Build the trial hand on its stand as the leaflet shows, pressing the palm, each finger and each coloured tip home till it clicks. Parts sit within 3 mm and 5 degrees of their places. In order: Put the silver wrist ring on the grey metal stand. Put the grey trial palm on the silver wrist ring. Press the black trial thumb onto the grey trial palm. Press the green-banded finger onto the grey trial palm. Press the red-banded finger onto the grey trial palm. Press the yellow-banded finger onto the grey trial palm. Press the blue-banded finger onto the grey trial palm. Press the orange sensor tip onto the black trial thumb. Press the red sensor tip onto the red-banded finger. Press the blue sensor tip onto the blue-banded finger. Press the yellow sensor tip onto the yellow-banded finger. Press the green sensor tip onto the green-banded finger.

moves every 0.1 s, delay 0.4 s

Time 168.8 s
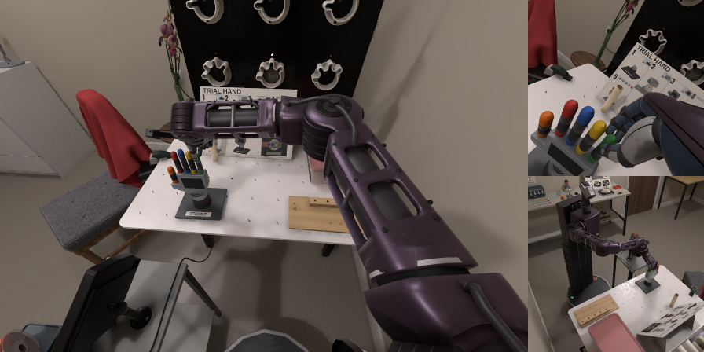C546 R453595359481598501494497600009t513528605i519551605m505549605r491535548l482535544e530547320 E486546

R499505499t501525489i498488495m499487493l500500499
R499507498r500501499
R500509499i498489496m500487493
R500511499
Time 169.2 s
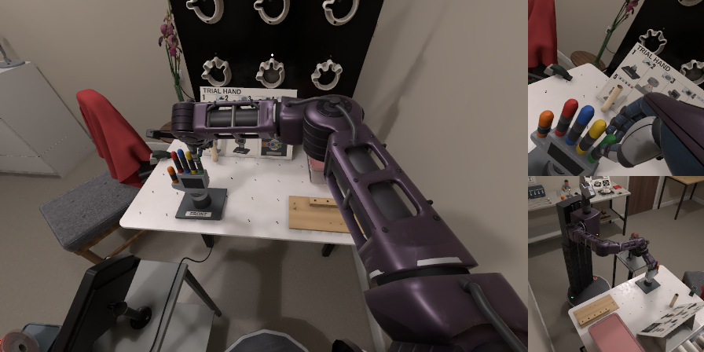C546 R453595359481598502494497600008t513529605i519551605m505549605r491535548l482535544e530547320 E486546

R499512499
R499512499
hold
R499509500
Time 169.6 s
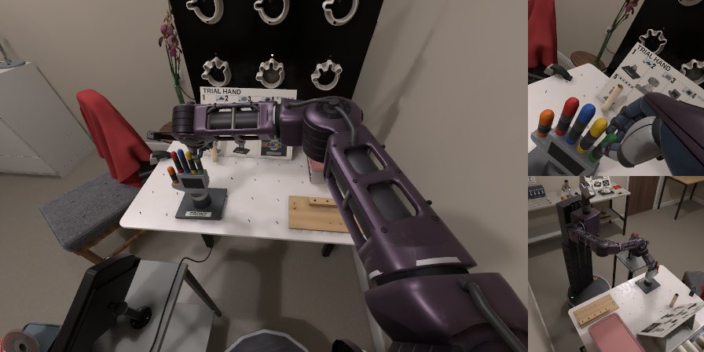C546 R453596359481598502494497600007t513530604i519550605m504549605r491536548l481535543e530548320 E486546

R499505500
R499502500
R499502500
hold
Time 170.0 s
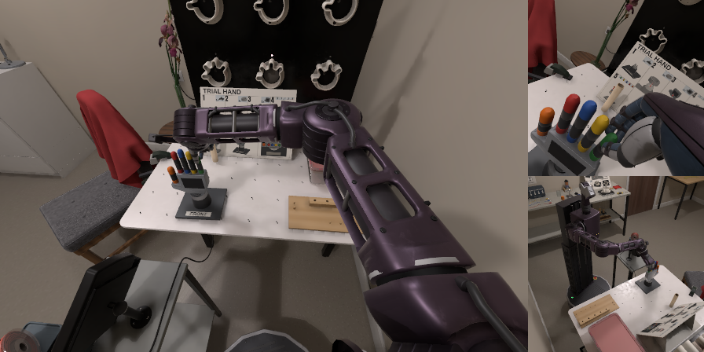C546 R453598359480598502494496600007t514530604i520550605m505549604r491536548l481535543e530549320 E486546

R499502499
hold
Rt500523490m500486493r500500499
Rt500512496i499494498m500493497
